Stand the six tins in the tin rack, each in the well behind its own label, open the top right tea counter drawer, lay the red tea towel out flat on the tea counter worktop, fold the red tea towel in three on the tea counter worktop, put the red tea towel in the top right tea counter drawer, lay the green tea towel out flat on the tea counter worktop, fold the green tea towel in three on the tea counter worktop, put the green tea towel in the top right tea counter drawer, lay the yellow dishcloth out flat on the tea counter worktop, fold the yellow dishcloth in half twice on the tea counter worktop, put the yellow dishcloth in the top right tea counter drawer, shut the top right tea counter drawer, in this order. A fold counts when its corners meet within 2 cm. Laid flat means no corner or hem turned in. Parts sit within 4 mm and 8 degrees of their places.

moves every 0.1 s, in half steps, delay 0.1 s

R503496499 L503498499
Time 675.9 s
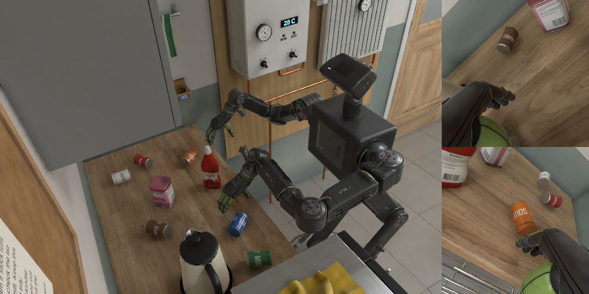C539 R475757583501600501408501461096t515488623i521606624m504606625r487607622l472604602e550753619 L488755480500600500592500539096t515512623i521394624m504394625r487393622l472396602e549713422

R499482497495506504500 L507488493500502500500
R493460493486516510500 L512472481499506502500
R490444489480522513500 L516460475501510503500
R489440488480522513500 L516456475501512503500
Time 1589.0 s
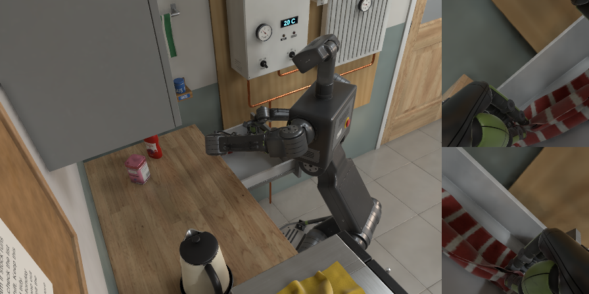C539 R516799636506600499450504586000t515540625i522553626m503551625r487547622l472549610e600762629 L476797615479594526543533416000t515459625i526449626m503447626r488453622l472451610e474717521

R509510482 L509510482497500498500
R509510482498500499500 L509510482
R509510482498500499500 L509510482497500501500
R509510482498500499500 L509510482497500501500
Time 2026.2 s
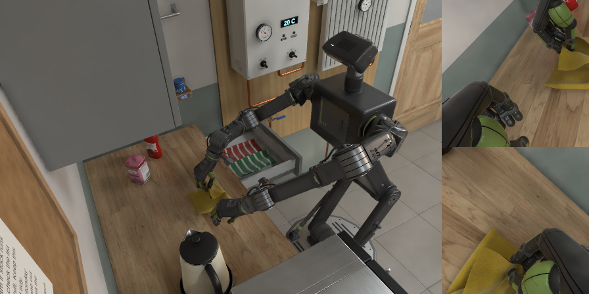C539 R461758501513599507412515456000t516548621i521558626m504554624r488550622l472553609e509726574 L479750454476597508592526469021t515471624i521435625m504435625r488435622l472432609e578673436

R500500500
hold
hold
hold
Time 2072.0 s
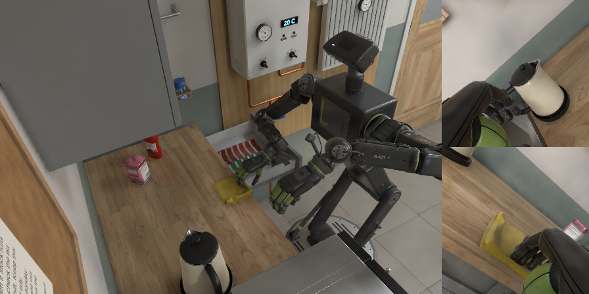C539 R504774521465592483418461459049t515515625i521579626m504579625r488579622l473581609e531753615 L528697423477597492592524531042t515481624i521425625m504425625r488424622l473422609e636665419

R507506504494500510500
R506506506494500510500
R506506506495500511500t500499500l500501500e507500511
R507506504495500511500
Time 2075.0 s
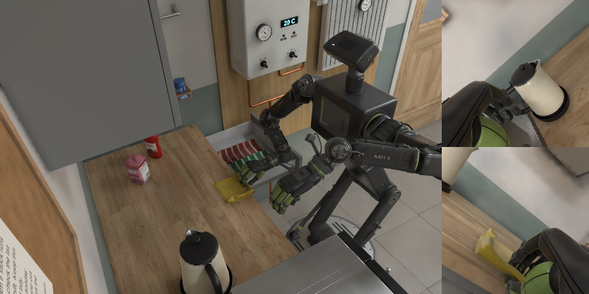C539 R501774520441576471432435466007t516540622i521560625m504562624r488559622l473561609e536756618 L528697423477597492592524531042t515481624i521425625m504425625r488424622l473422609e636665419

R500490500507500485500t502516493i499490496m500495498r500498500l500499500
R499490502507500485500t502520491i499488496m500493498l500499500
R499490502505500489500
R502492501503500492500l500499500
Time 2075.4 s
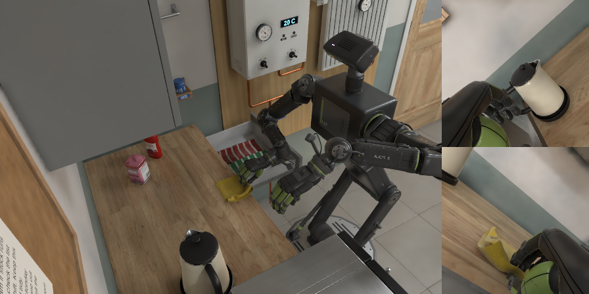C539 R501772519449582475426443464001t516543621i521559624m504559624r488557622l473560609e534755617 L528697423477597492592524531042t515481624i521425625m504425625r488424622l473422609e636665419

R500494500504500493500t502517492i500487496m501495498r500499500l500498500
R499494502503500495500r500498500
Rt502518492m500494498l500498500
Ri499487495r500498500
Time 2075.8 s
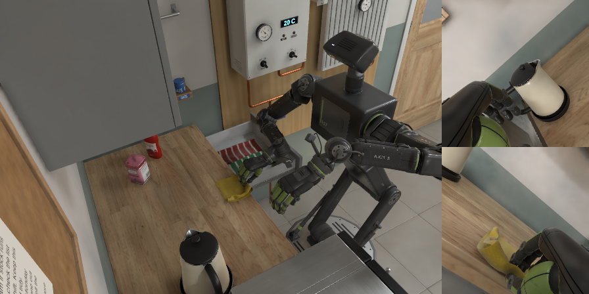C539 R501771519452585476424447462000t516543621i521559625m504558624r488555622l473557609e533754616 L528697423477597492592524531042t515481624i521425625m504425625r488424622l473422609e636665419

R501498503m500494498
Rt502519491i499486495l500499500
Rm501494498
hold
Rm500493497r500499500
Rt502520491l499499500
hold
Ri499485495l500499500
R499496502501500498500r500499500
R489484498500500496500m501493497
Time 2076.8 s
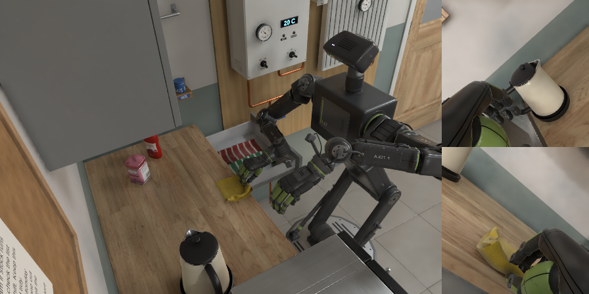C539 R501771519452585477424447462000t517543622i522559626m504558625r488554622l473555609e533754616 L528697423477597492592524531042t515481624i521425625m504425625r488424622l473422609e636665419

R480472494500502496500t502521490i498484494l500499500
R475464494502504497500m501493497
R475466494503504495500r500499500e474484481
R475466494501502494500t502521490
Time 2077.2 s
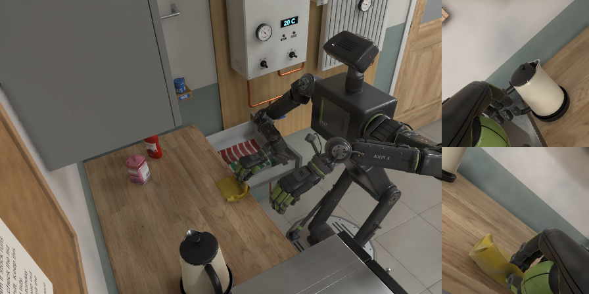C539 R496765518455587479421450463000t517543622i521559626m505557624r488553622l473554609e529752612 L528697423477597492592524531042t515481624i521425625m504425625r488424622l473422609e636665419

R477468495501502494500m500493497
R478468493503504495500 L502498504
R478470493502504497500
R478472493500506496500
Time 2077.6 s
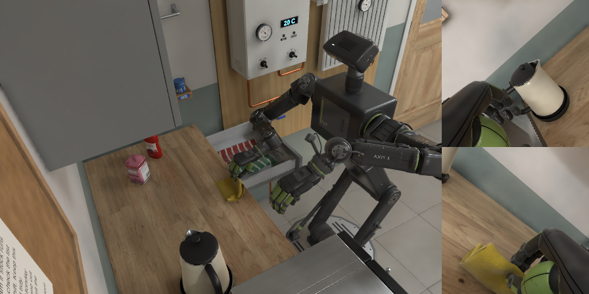C539 R491759516458589481419454464000t516543622i520559626m504557625r488552622l473554609e524749608 L528697423477597492592524531042t515481624i521425625m504425625r488424622l473422609e637665419

R478474493501508494500
R479476492501510494500
R479476492500512496500
R480476490500514496500
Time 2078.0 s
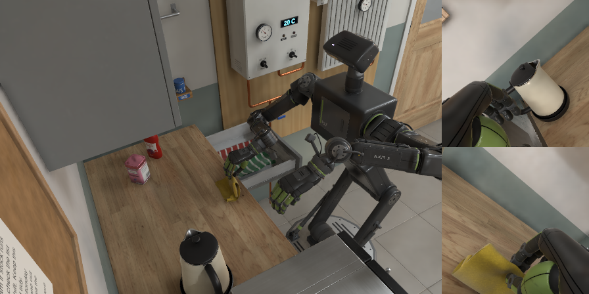C539 R486754514461591485414458470000t516543622i520559626m504557625r488552622l473554609e521747601 L528697423477597492592524531042t515481624i521425625m504425625r488424622l473422609e637665419

R480476490500514496500
R480478490501514494500
R482478491501514494500
R480478490500514496500e486482463
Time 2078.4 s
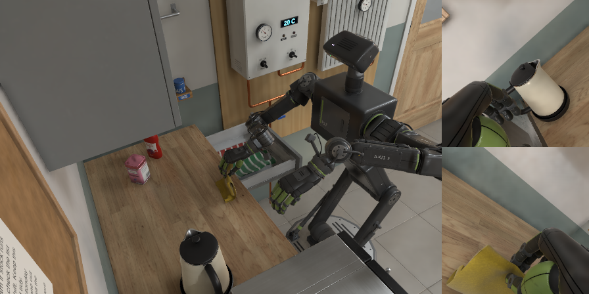C539 R482750512463592490410462479000t516543622i520558626m504557625r488552622l473554609e519745592 L528697423477597492592524531042t515481624i521425625m504425625r488424622l473422609e637665419

R481480488500512496500
R483480489500512496500
R483482489500514496500
R481482488500514496500
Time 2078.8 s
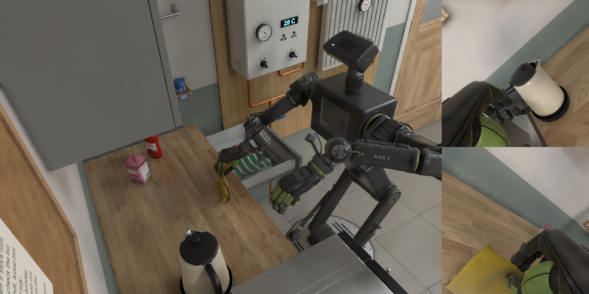C539 R477746509466594494407465488000t516543622i520558626m504557625r488552622l473554609e517742584 L528697423477597492592524531042t515481624i521425625m504425625r488424622l473422609e637665419

R483484489501514494500
R483484489501514494500
R486486489500512496500
R492490495501508498500
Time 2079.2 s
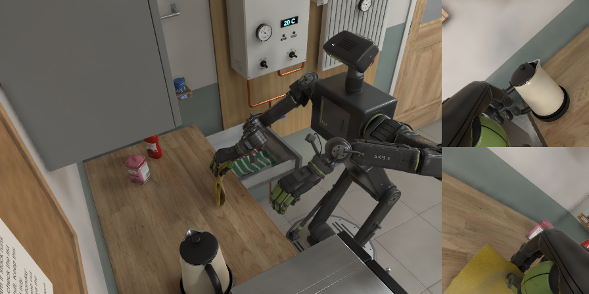C539 R474743506469595498405469497000t516543622i520558626m504557625r488552622l473554609e516739576 L528697423477597492592524531042t515481624i521425625m504425625r488424622l473422609e637665419

hold
hold
hold
hold
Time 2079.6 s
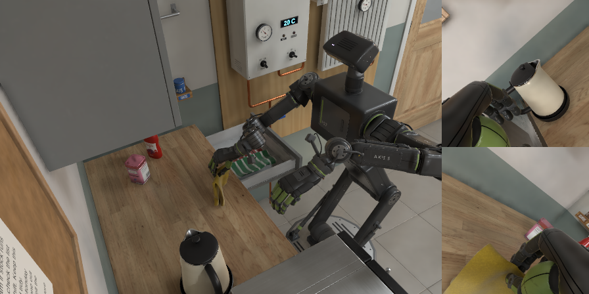C539 R473743506469595499405469498000t516543622i520558626m504557625r488552622l473554609e515738575 L528697423477597492592524531042t515481624i521425625m504425625r488424622l473422609e637665419

hold
hold
hold
hold
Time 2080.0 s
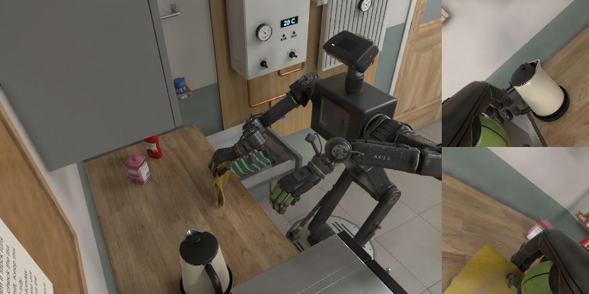C539 R473743506469595499405469498000t516543622i520558626m504557625r488552622l473554609e515738575 L528697423477597492592524531042t515481624i521425625m504425625r488424622l473422609e637665419

hold
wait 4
B500501498
B501502492
B502504482
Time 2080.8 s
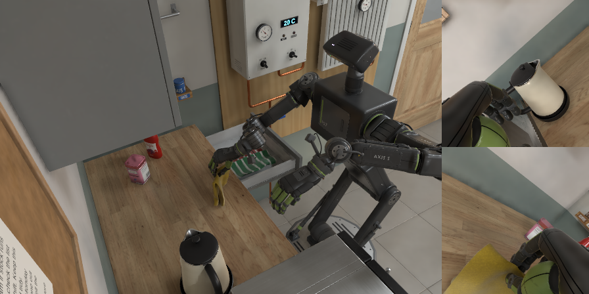C539 R473743506469595499405469499000t516543622i520558626m504557625r488552622l473554609e516738576 L528697423477597492592524530042t515481624i521425625m504425625r488424622l473422609e636665419

B504506472
B505509463
B506511455
B508513447
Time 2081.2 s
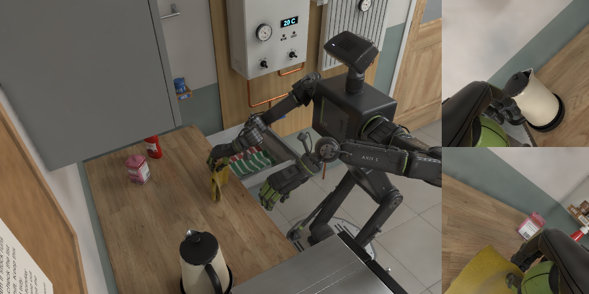C539 R470743516469595502405469507000t516543622i520558626m504557625r488552622l473554609e519738582 L516697428476597494594524522042t515481624i521425625m504425625r488424622l473422609e622665413

B509514441
B509516435
B510517429
Rm500492497 B511518424
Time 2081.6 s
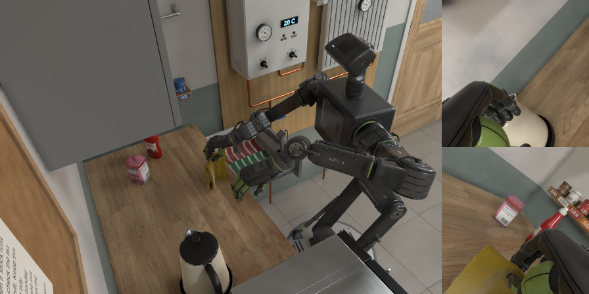C539 R466743535470595508408469524000t516543622i520558626m504557625r488552622l473554609e527738592 L496697441476597499597524504042t515481624i521425625m504425625r488424622l473422609e595665406

B512518421
B512519419
B512519418
B512519418
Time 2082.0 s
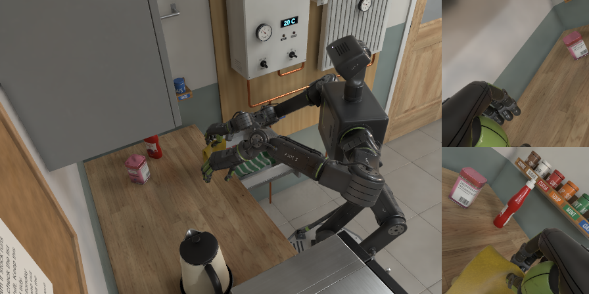C539 R466743562473595515416469546000t515543622i520558626m504557625r488552622l473554609e539738602 L473697463476597505595524481042t515481624i521425625m504425625r488424622l473422609e561665406

B512519420
B511518422
R502498501 B511517425
B510517430
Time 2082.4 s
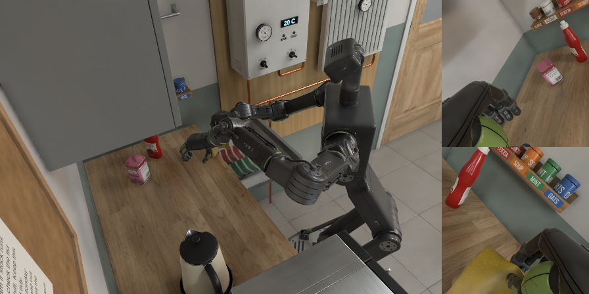C539 R473743587477595521430469564000t515543622i520558626m504558625r488552622l473554609e554738609 L456697489478597510588524459042t515481624i521425625m504425625r488424622l473422609e528665413

B509516436
B508514442
B507512449
B506510458
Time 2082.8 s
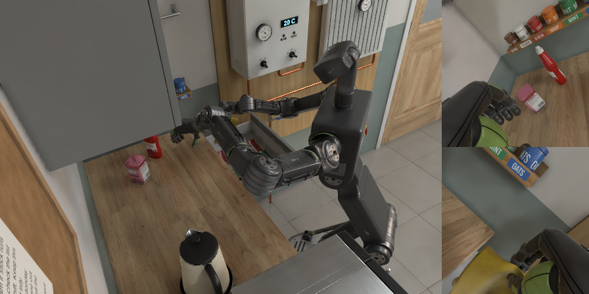C539 R482743605482595524443469576000t515543622i520558626m504558625r488552622l473554609e565738612 L447697512480597514579524443042t515481624i521425625m504425625r488424622l473422609e505665423

B505508466
B503506475
B502504484
hold
